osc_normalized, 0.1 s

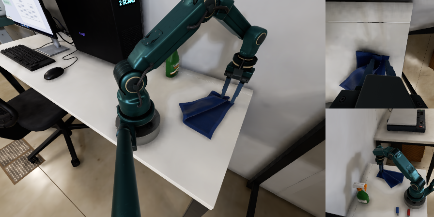R 358 51 29, 0 1 -100, 65 -76 -1, 31. Camera 17 -321 408, 14 69 -71, 98 -20 0

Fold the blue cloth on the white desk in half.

[-0.037, 0.006, 0.084, 0.001, 0.005, 0.020, 0.19]
